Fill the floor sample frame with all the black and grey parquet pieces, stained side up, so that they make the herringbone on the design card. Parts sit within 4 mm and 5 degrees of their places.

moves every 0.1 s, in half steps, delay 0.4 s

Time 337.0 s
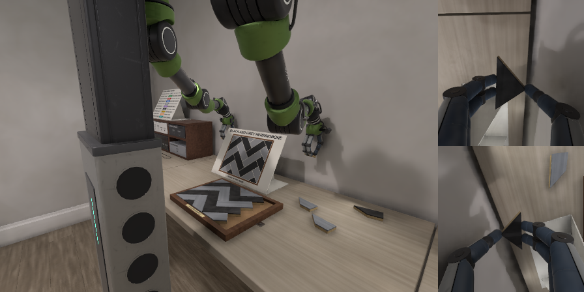C513 R612565493498600498411497454029t500477645i512523646m488523646e552516412 L514565606497600498583503556043t500530645i512470647m488470647e472500515

R500446496e502440504 L498446496e502434506
R498454496e502442504 L500454494e504432508
R498464496e502450504 L500462494e504440508
R498476496e502464504 L500472494e504456506
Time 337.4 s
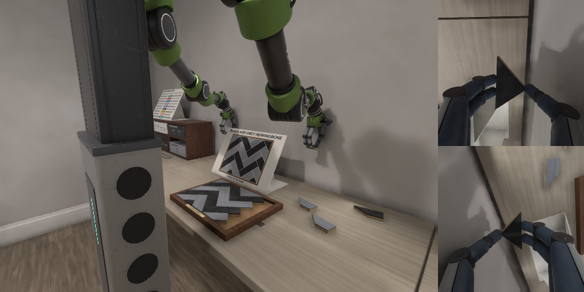C513 R612554493498600498411497454029t500477645i512523646m488523646e552506412 L514554606497600498583503556043t500530645i512470647m488470647e472491515

R500488496 Le502476506
hold
hold
hold
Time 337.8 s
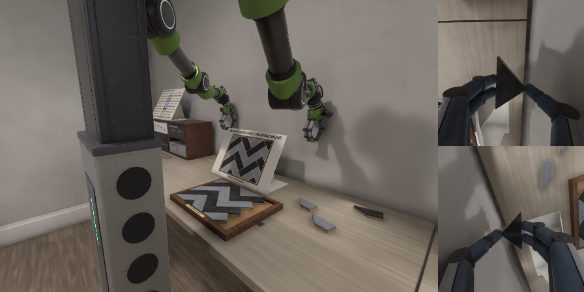C513 R612547493498600498411497454029t500477645i512523646m488523646e552497412 L514547606497600498583503556043t500530645i512470647m488470647e472481515

hold
hold
R491498490
R481502485
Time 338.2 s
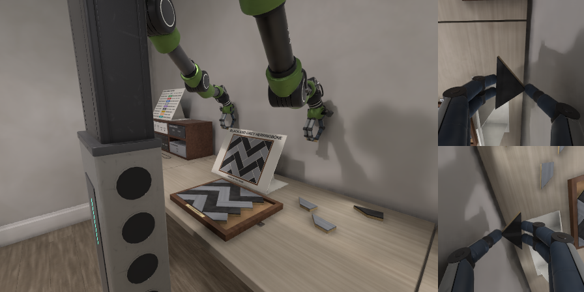C513 R612546493498600498411497454029t500477645i512523646m488523646e552495412 L514546606497600498583503556043t500530645i512470647m488470647e472479515

R466506474
R454512463500498500500
R439518448500496502500
R426524438500494502500
R418528433
